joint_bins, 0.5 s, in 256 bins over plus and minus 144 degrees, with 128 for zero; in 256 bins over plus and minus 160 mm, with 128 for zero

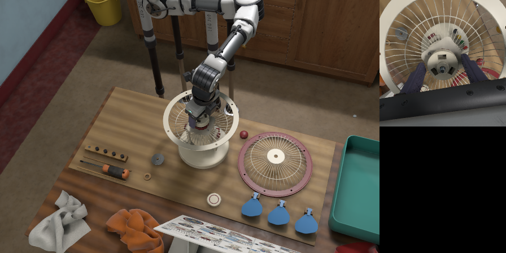R joints -91 101 84 99 -111 -96 101, 618 293 201, -6 -16 -99, -93 36 0, 70. Torso joints 687. Base. Camera 1325 622 1297, -50 -26 -83, -35 93 -8

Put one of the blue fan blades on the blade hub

128 129 127 127 127 127 128 158 128 128 128 128
